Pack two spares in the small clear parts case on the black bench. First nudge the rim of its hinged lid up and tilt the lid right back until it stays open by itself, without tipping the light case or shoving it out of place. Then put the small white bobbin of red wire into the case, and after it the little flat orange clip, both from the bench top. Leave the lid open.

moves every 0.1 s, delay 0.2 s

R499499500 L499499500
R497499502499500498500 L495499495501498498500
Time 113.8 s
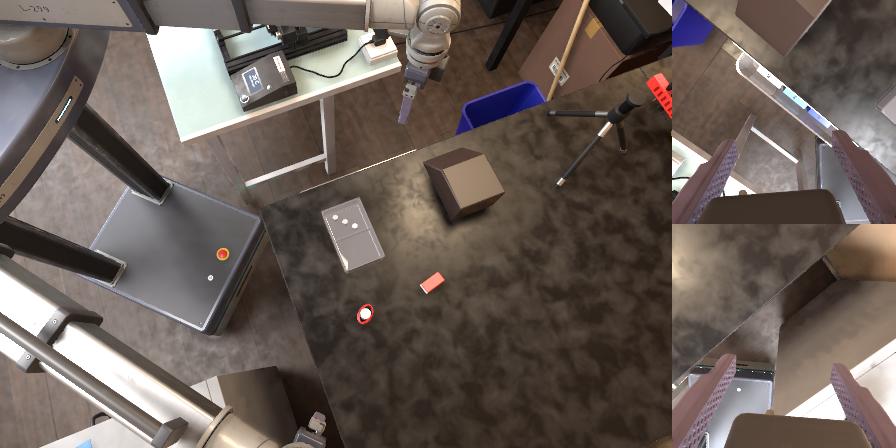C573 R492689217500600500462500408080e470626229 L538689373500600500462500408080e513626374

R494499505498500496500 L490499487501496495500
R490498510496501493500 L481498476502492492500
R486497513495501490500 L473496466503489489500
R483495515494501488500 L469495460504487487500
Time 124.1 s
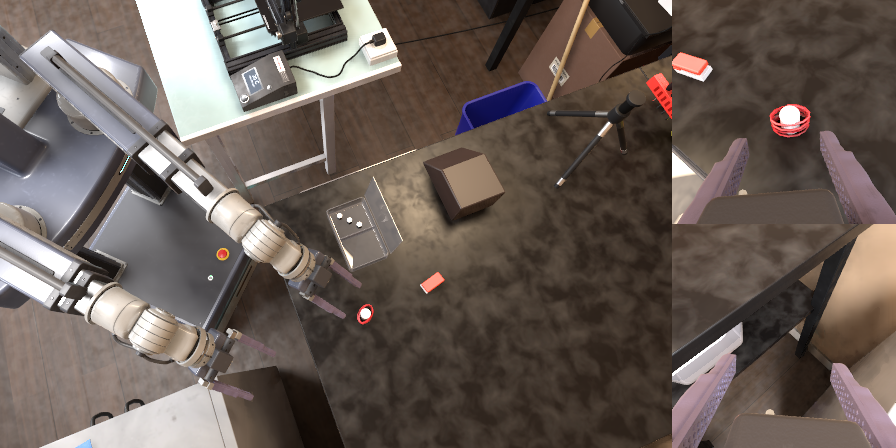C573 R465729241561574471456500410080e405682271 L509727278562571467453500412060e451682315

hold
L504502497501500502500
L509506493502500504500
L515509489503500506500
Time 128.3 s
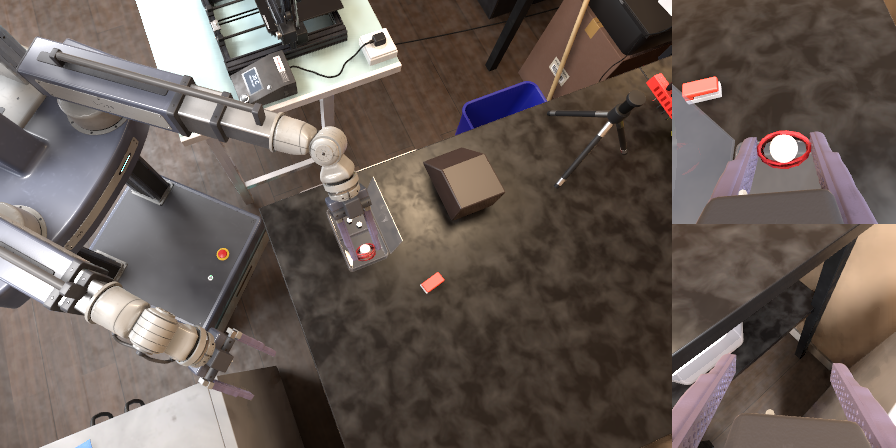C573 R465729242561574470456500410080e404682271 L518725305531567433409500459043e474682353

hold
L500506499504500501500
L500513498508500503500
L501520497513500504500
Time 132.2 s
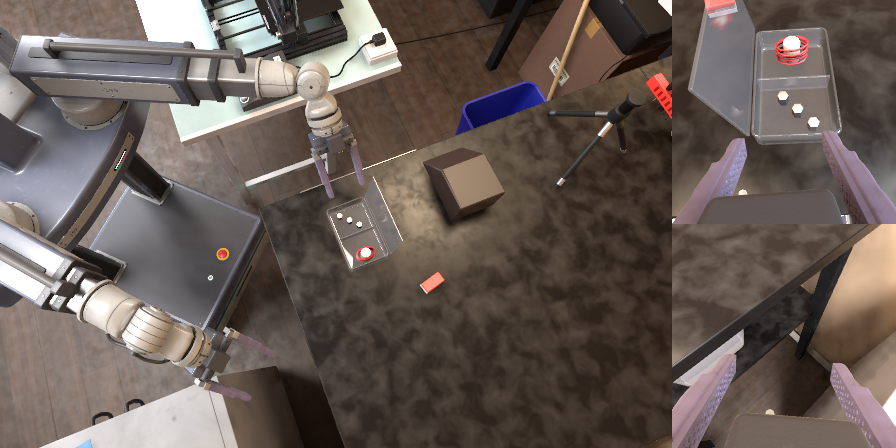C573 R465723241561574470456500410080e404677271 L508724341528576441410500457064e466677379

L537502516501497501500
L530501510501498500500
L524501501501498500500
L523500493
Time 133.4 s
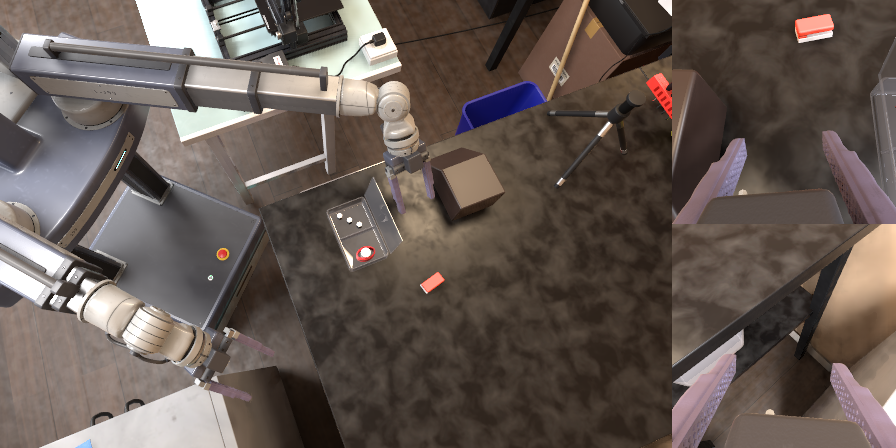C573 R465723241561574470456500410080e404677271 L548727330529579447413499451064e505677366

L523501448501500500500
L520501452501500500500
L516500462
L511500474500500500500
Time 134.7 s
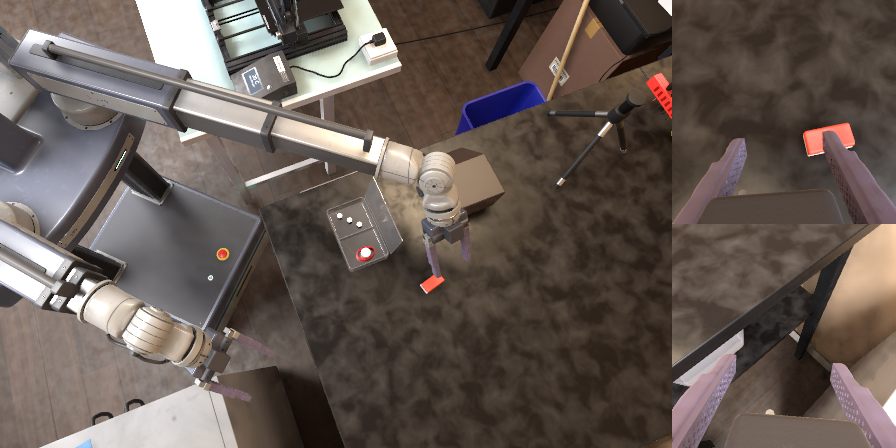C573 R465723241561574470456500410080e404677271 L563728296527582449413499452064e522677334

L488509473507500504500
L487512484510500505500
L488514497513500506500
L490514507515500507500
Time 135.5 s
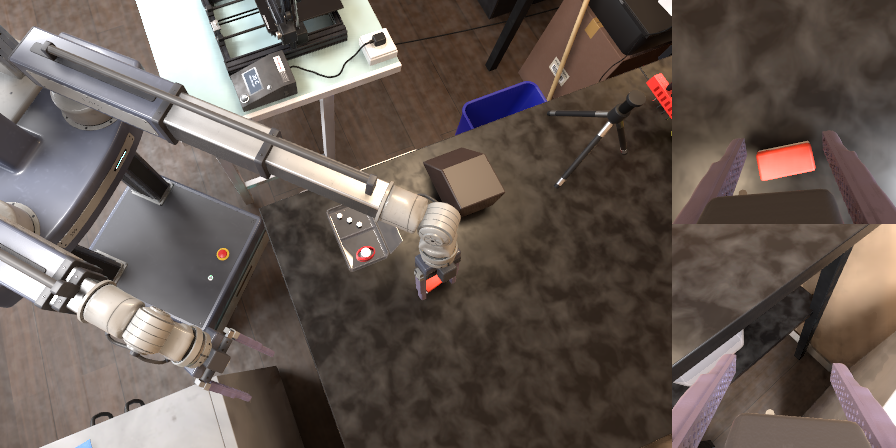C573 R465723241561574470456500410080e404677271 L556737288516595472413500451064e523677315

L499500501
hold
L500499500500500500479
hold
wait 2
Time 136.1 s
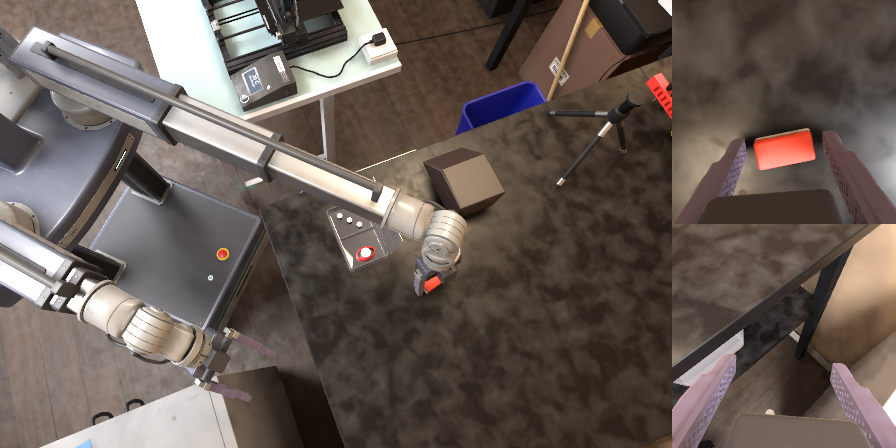C573 R465723241561574470456500410080e404677271 L555738290511597480413500451064e525677313

hold
hold
hold
hold
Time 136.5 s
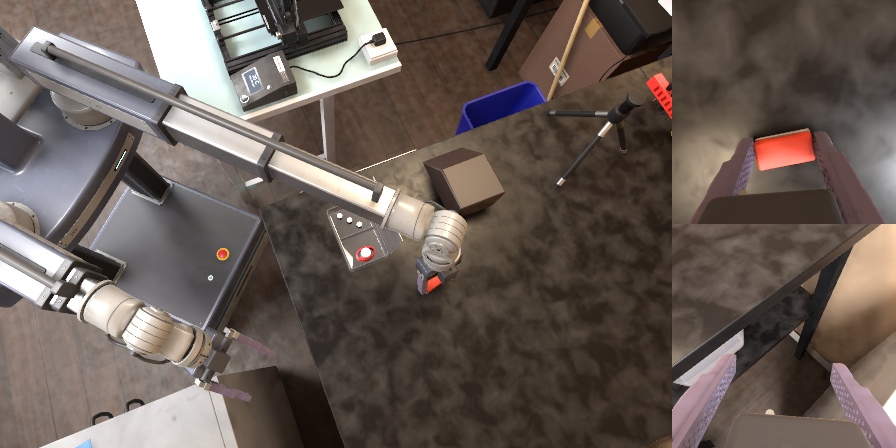C573 R465723241561574470456500410080e404677271 L555738290511597480413500451049e525677313

L499499500500500500493
L499499500500500500504
hold
L500499500
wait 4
L500497500496500498500
L500494500492500496500
L501490502487500493500
L503485503484500492500
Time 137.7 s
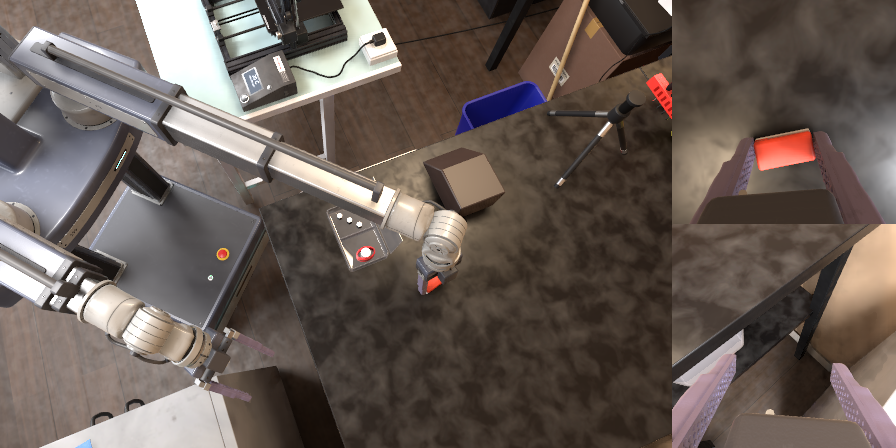C573 R465723241561574470456500410080e404677271 L556738289512597478413500451049e525677313

L508482506483500491500
L512479509483501491500
L510479518485501491500
L502481528487500493500
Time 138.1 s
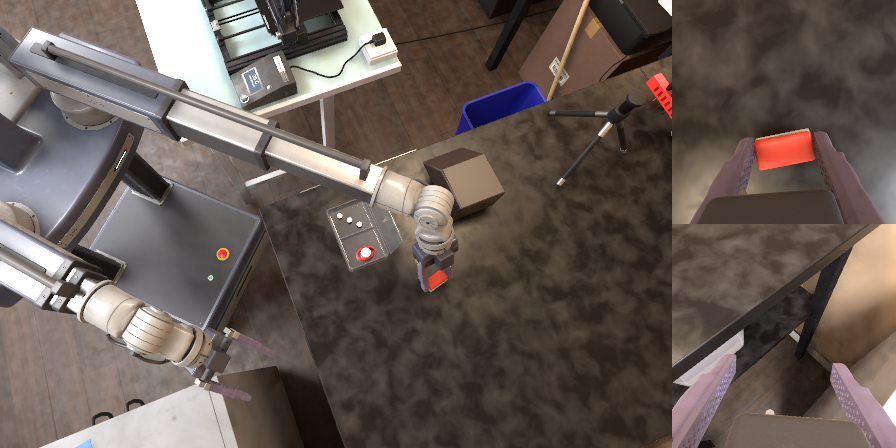C573 R465723241561574470456500410080e404677271 L557733290521589460413499451049e520677324

L490488540492500496500
L481494547
L476498551
L474499551
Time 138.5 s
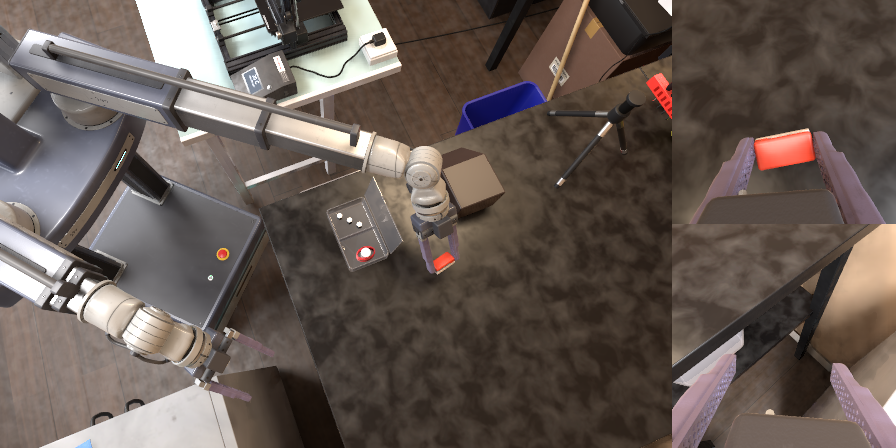C573 R465723241561574471456500410080e404677271 L558726301530579446412500452049e515677342

L474499550500500500500
L474499550
L474499549
L473499547500501500500
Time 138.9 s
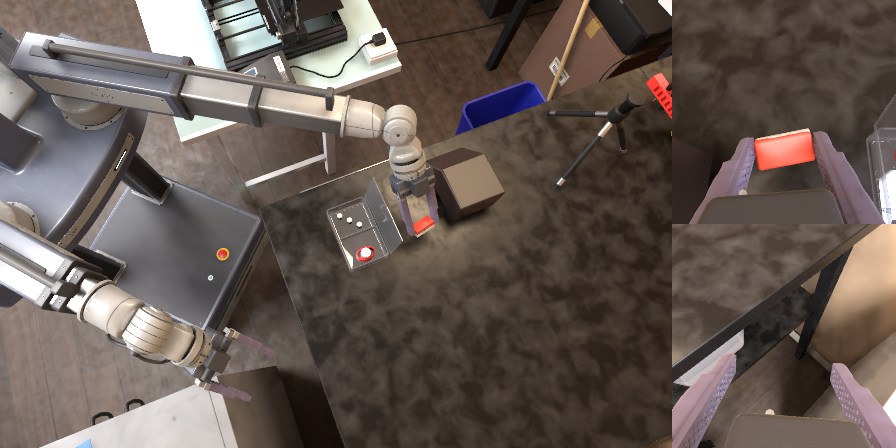C573 R465723241561574470456500410080e404677271 L548726321530578445412500452049e504677360

L471499543
L469499537
L471499528500500500500
L473499520
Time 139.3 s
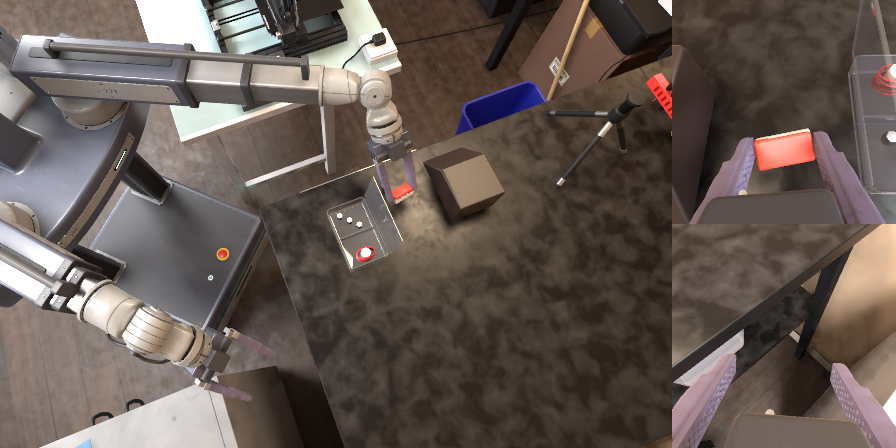C573 R465723241561574470456500410080e404677271 L536726340530578444412500453049e493677376

L474499511500501500500
L473498503499502500500
L470498494499502499500
L469498487499502499500
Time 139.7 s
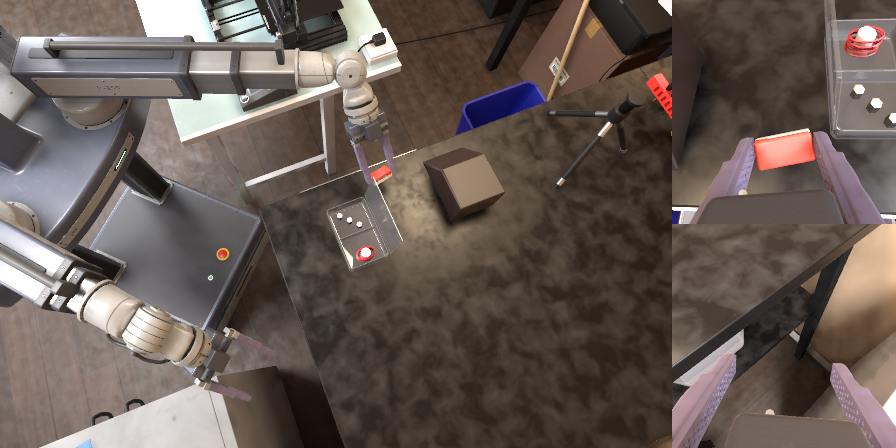C573 R465723241561574470456500410080e404677271 L523726349530577444411500454049e479677384

L469498483499503500500
L472498481499503500500
L478498481499503500500
L486498481499504500500
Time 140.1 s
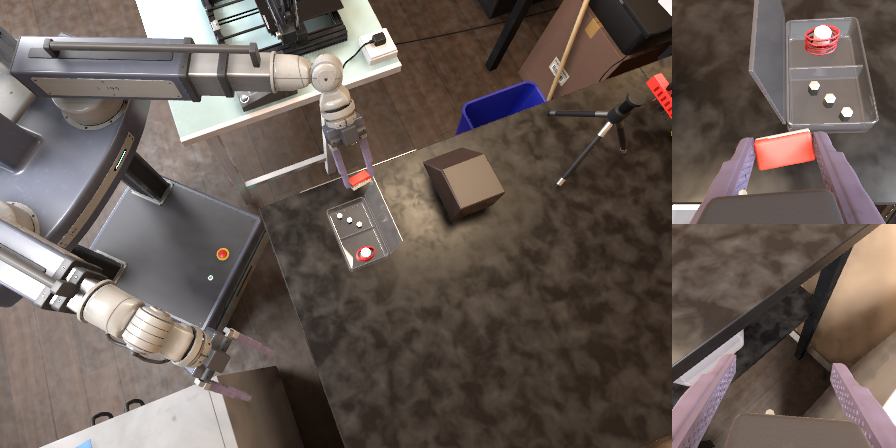C573 R465723241561574470456500410080e404677271 L513725344528576442410500456049e470677381

L494497479498504500500
L501497474498505499500
L506498465499506499500
L511498459499506500500
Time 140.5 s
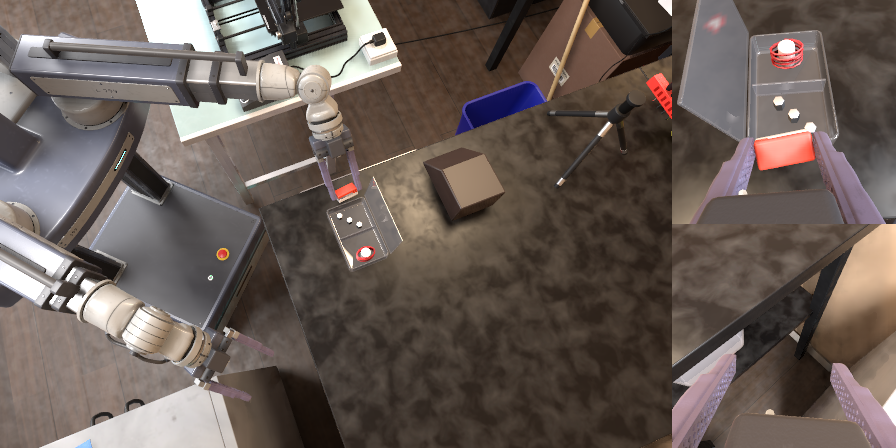C573 R465723241561574470456500410080e404677271 L507724336526576440408500461049e466677376

L513500459500506500500
L513502464501506500500
L511504473503505501500
L510505481504504501500
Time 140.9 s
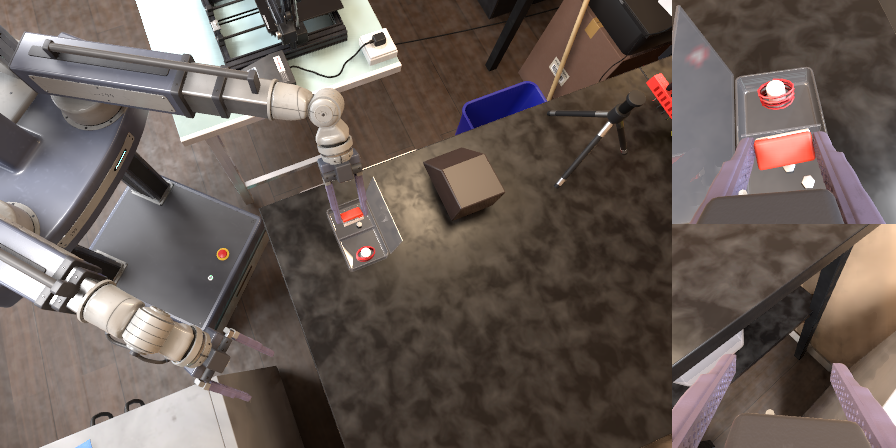C573 R465723241561574470456500410080e404677271 L511724320520575437405500469049e475677362

L506504491
L502501497
hold
hold
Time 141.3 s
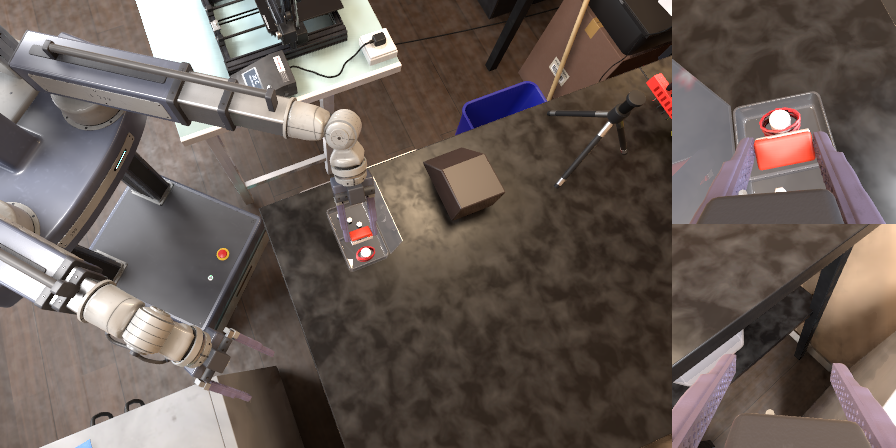C573 R465723241561574470456500410080e404677271 L515726313517578440404500474049e480677356

L500504500503500501500
L500509500507499502500
L500514499511499503500
L499517499515500504500
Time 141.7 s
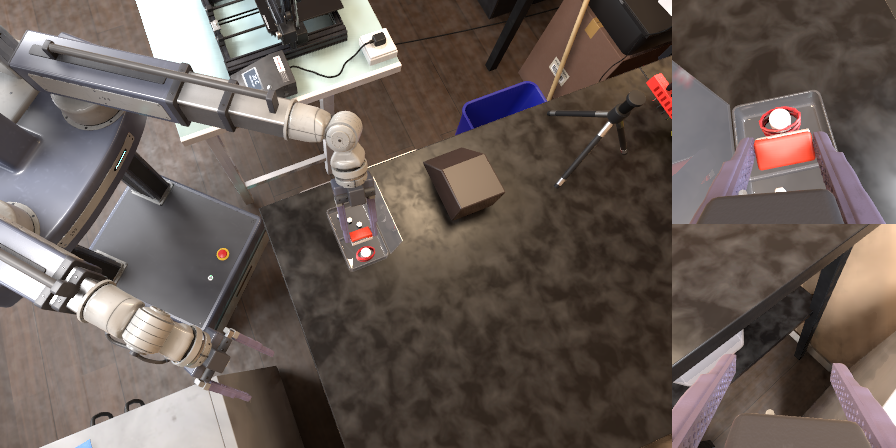C573 R465723241561574470456500410080e404677271 L515727313516580442404500474049e480677356

L500518499517500504500
L500516499516500504500
L500511499513500504500
L500507499510500503514
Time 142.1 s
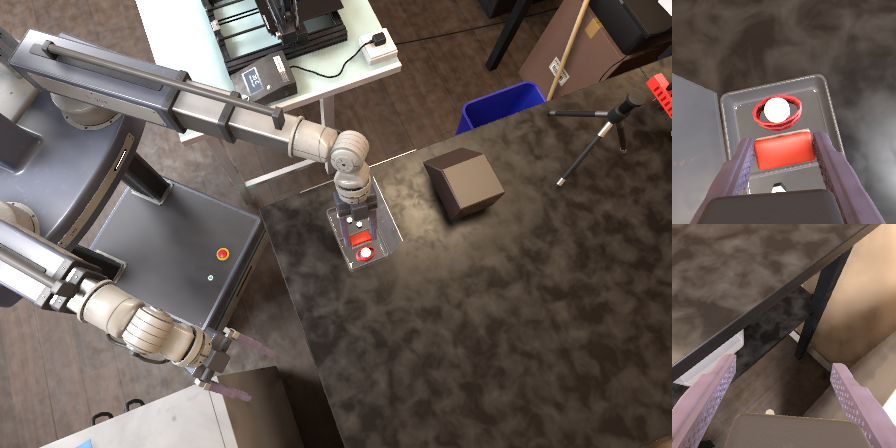C573 R465723241561574470456500410080e404677271 L515735312511592462404500473049e484677344

L500504500506500501505
hold
L499499500500500500500
hold
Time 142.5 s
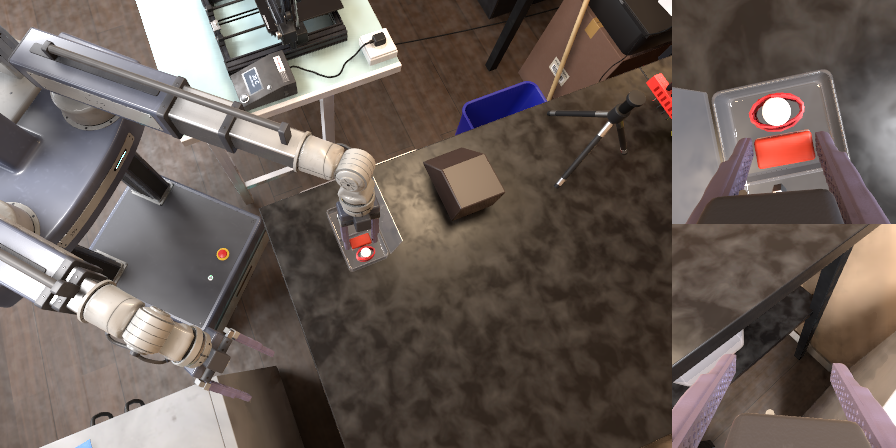C573 R465723241561574470456500410080e404677271 L515737312508595471404500473061e486677339

hold
hold
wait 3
L500495500495500499500
L500491501489500497500
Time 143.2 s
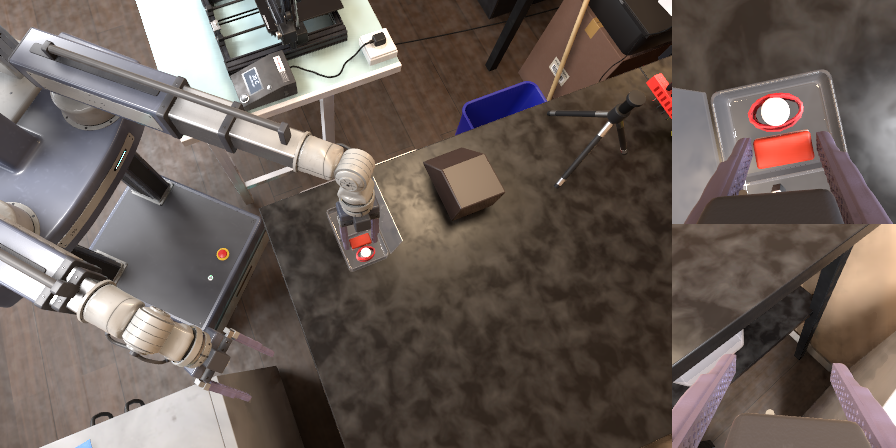C573 R465723241561574470456500410080e404677271 L515737312508595471404500473054e486677339

L500485502484500496500
L498481502481500495500
L494478502481500495500
L486477503482500495526
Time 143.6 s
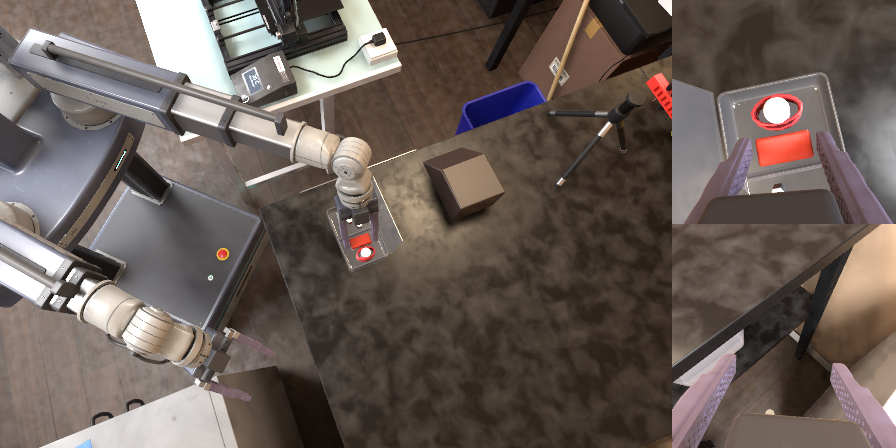C573 R465723241561574470456500410080e404677271 L515733312512589456404500473054e483677349

L471481505486500496500
L457487506491500498500
L449490507494500498500
L450491508495500499500
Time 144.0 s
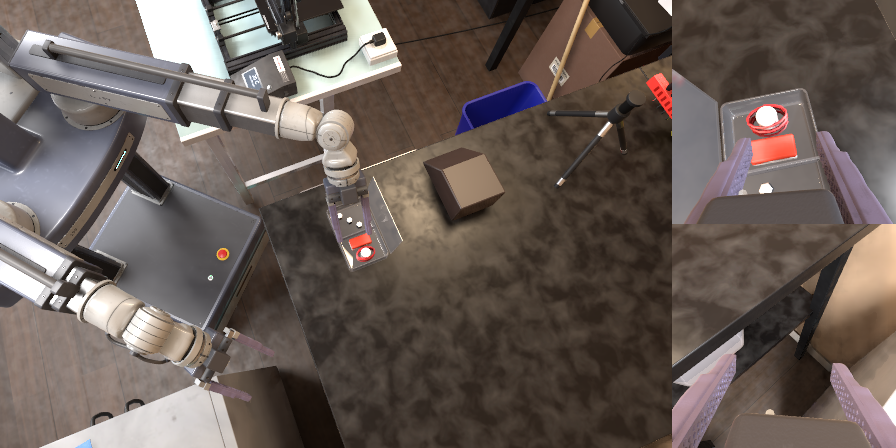C573 R465723241561574470456500410080e404677271 L507725314517577438404500473054e469677359

L456492507495500499500
L466494505496500499500
L481496502
L493499501
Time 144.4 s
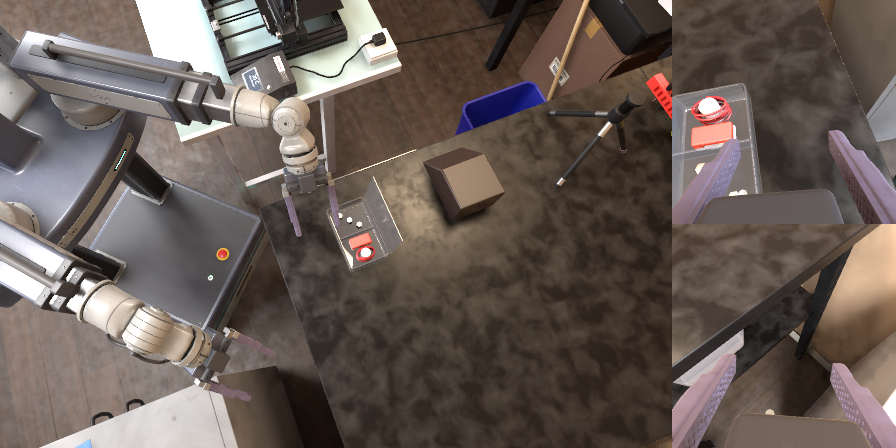C573 R465723241561574470456500410080e404677271 L490722316519572433404500473079e453677363

hold
hold
hold
hold
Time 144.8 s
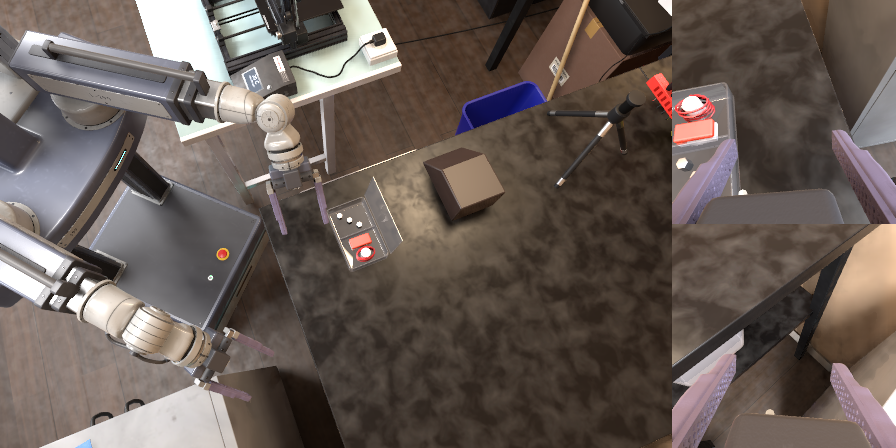C573 R465723241561574470456500410080e404677271 L485722317519571432404500473080e448677365

hold
hold
hold
hold
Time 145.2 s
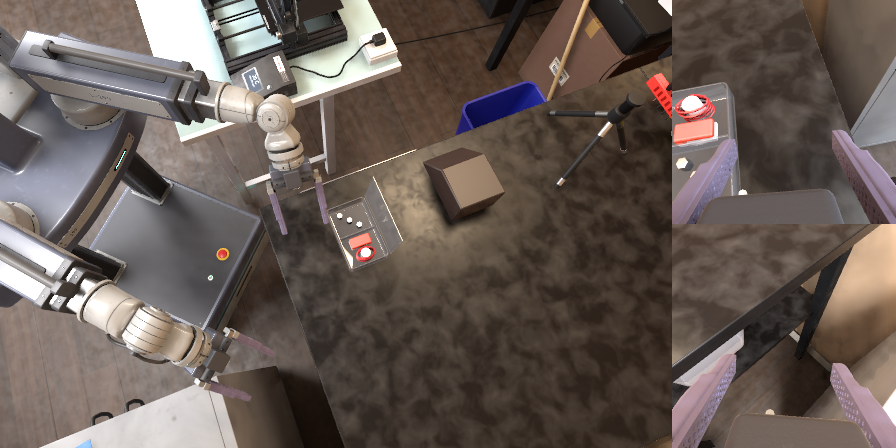C573 R465723241561574470456500410080e404677271 L485722317519571432404500473080e448677365

hold
hold
hold
hold
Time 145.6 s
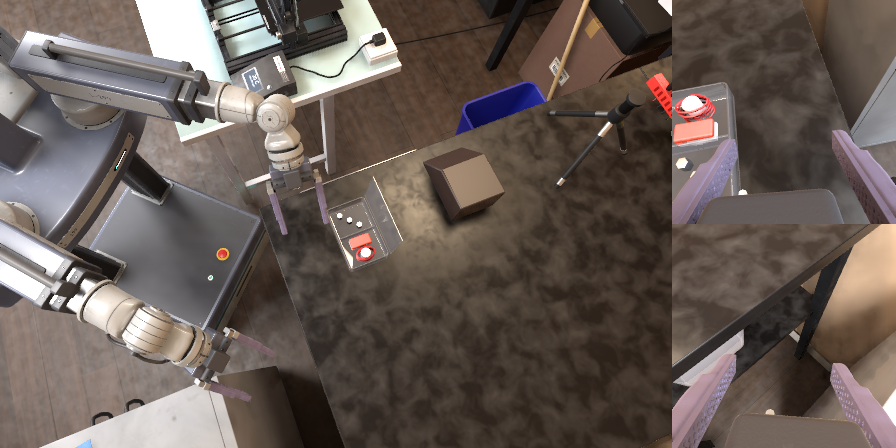C573 R465723241561574470456500410080e404677271 L485722317519571432404500473080e448677365

done
